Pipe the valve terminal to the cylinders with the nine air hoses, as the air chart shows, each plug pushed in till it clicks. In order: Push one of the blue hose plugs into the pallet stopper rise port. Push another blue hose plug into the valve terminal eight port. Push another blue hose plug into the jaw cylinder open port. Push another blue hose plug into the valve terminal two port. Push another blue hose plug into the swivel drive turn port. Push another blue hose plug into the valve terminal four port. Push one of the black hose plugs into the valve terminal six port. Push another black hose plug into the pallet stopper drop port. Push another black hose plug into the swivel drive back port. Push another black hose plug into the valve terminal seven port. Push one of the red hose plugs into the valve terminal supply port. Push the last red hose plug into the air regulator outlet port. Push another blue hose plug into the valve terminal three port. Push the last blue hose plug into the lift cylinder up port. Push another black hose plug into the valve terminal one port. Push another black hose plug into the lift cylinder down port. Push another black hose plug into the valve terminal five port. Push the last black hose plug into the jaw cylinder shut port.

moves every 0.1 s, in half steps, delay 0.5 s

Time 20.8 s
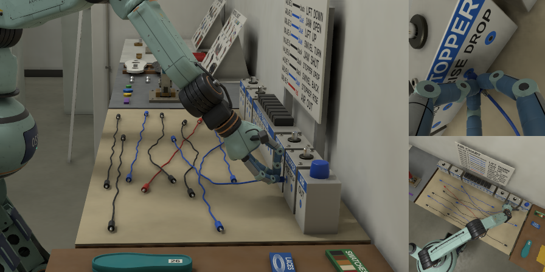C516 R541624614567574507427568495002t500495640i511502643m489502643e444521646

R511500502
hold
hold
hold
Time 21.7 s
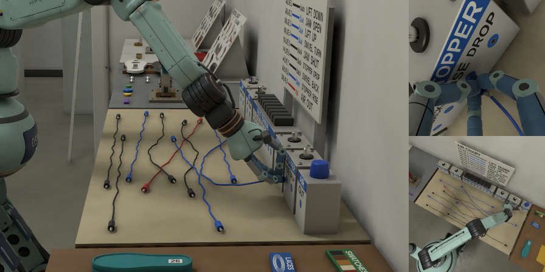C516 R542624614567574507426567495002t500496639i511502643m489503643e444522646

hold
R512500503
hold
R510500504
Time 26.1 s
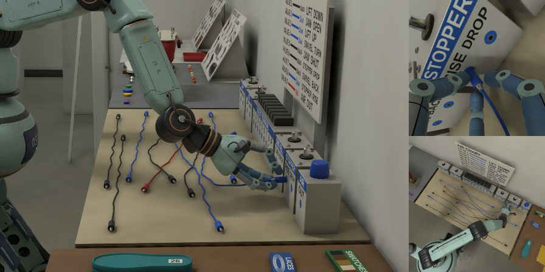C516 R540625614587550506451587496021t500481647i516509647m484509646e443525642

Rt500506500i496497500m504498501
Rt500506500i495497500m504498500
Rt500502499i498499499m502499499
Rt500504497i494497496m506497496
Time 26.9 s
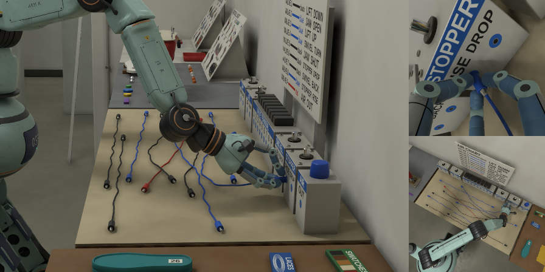C516 R542624614587550506451587496013t500487647i514508647m486508647e444525642

hold
Rt500507496
Rm515494491
Ri485494491
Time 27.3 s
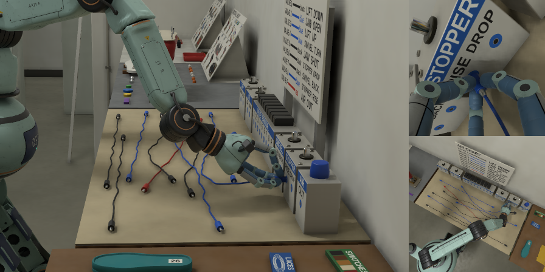C516 R542624614587549506451587496008t500491644i512506645m488506645e444525642

R497498501
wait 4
R497498498i484494492m516495492
R494500498
hold
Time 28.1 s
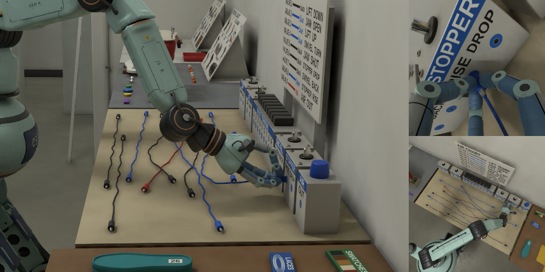C516 R542624614587549506451587496008t500491644i512505645m488505645e444525642

R494500498m516495491
Ri484495491
Rt500507497
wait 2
R500500500m517496491
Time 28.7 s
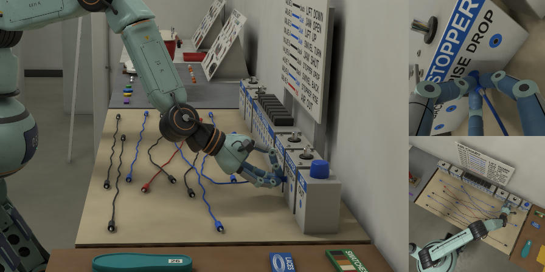C516 R542624614587549506451587496008t500491644i512505646m488505646e444525642

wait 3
Rt500504498i488496494m512497494
Rt500501499i496499498m504499498
Rt500499500i501501500m499501500
Rt500497500i503502500m497502500
Rt500495500i504502500m496502500
hold
Rt500496501i502501500m498501500
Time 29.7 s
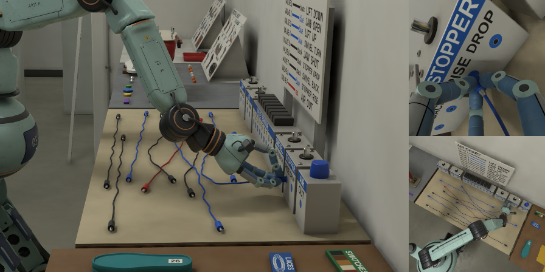C516 R542624614587549506451587496008t500491644i512506646m488506646e444525642

Rt500496501i501501500m499501500
R497498501t500495501i500502500m500501500
R488496497t500496501m500502500
R476492497t500497501
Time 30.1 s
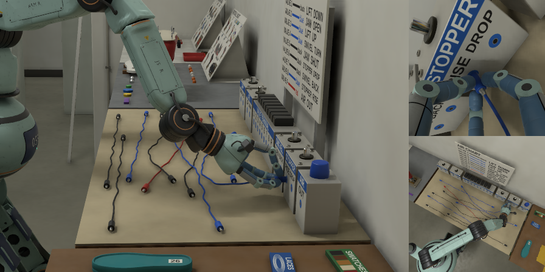C516 R541624614587550506451587496014t500489644i515507646m485507646e444525642

R462486497
R450478501504502500500t500499501
R439466514519506503500i501500500
R436460531535510508500
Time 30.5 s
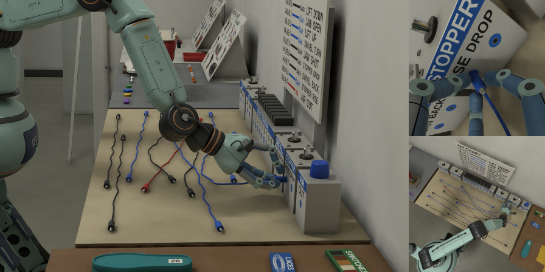C516 R540624614587550506451587496022t500482645i517509646m483509646e443524642

R439456544550514510500
R450460556557516510500
R468472562561516512500
R482482567560514514500
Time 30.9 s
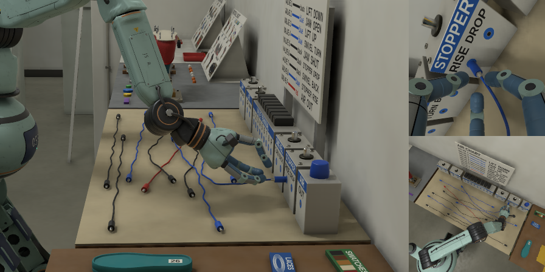C516 R530619615587550507450587503023t500480647i517510646m483510646e439515642

R486488571559516518500
R485492576558516520500
R488494580557516522500
R490498579555518525500
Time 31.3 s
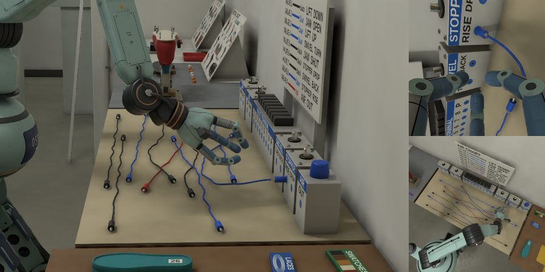C516 R519611626584551517447573542024t500480647i518510646m483510646e434503645

R491498577554518527500
R491496577554518527500
R491496577553518529500
R489496578552518530500
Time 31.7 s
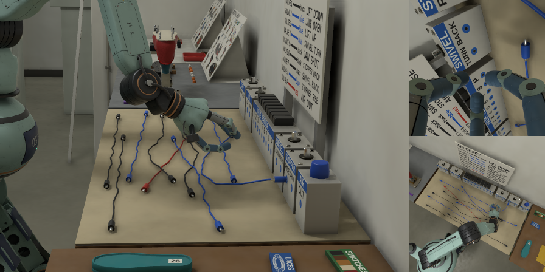C516 R516609641581552528446544572024t500480647i518510646m483510646e434500649

R488494580551520532500
R489496581551522532500
R493500583549522531500
R495504587547522534500
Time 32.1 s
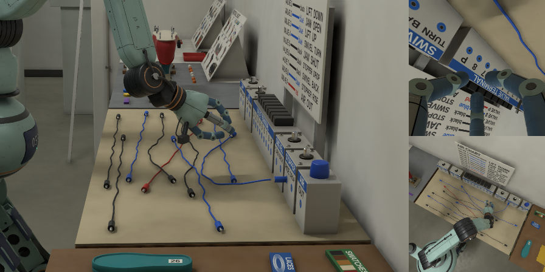C516 R514608659575554539454501589024t500480647i518510646m483510646e435497656

R495506587547522539500
R498508586545520538500
R501510585543520541500
R504512583542520543500
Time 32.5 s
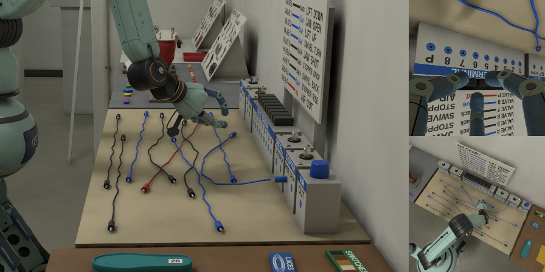C516 R512607677569554548474457586024t500480647i518510646m483510646e436494663

R508516581541520544500
R511520580540520546500
R513522577537520547500
R514522572537520547500
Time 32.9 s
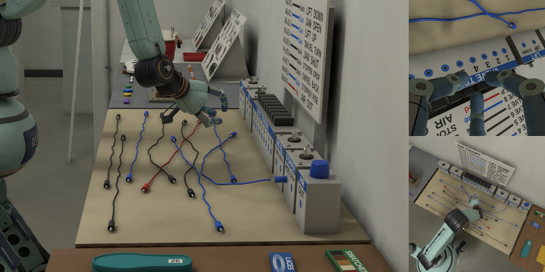C516 R511609699561555557508424565024t500480647i518510646m483510646e439495673

R517522570536520548500
R522524566533520549500
R525534561531522548500
R526546556528522549500
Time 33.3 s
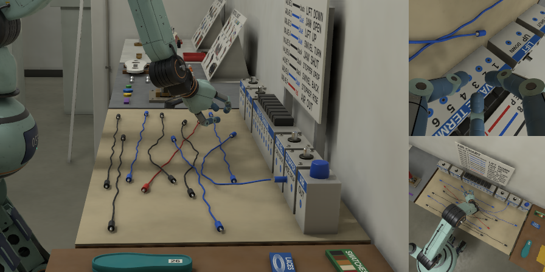C516 R513613716551557565544418537024t500480647i518510646m483510646e443499681

R525550547523518543500
R524544534516514534500
R517534522512510522500
R508522510507506511500
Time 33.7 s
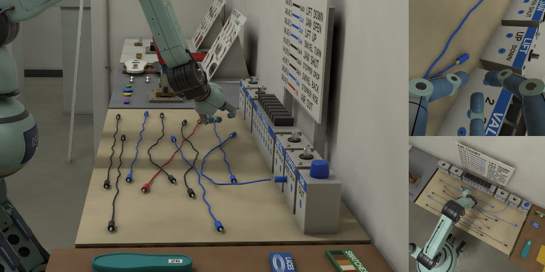C516 R517619731541556572575434508024t500480647i518510646m483510646e449508687

R502510504503504507500
hold
hold
hold
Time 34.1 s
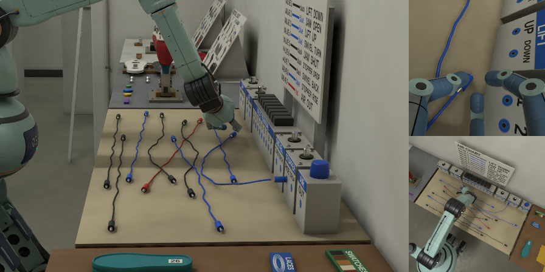C516 R522629740534556575590456492024t500480647i518510646m483510646e454520691

hold
R501500498
R503500499
R503500499
hold
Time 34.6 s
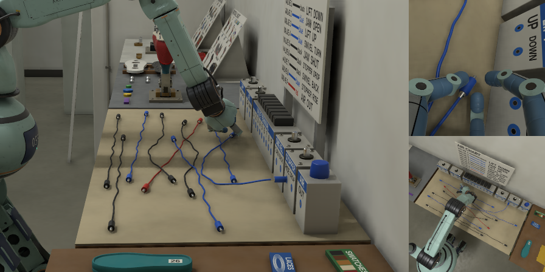C516 R522630740534556576591459490024t500480647i518510646m483510646e455522691

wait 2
R501502498498498499500
R502506497
R504510498
R506512499501498498500
R503510499
R500510500500500500500
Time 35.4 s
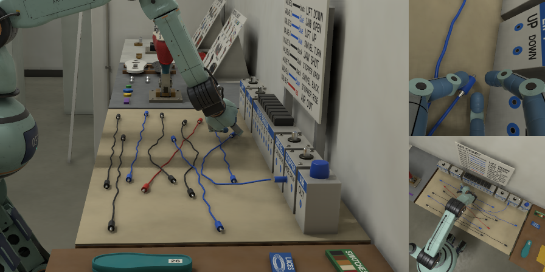C516 R523630740534556576591459490024t500480647i518510646m483510646e455522691

R499508502
R500506500
R501506498
hold
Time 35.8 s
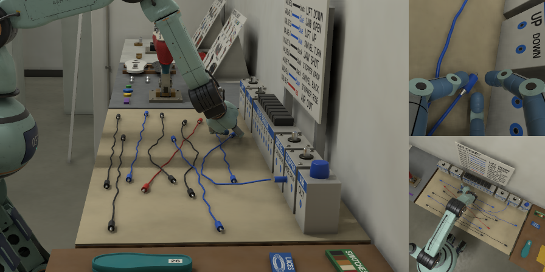C516 R524632739533556576590458491024t500480647i518510646m483510646e456524690

hold
Rt500499501
Rt500503500i496498500m503498500
R500506500t500504500i495498500m504497500
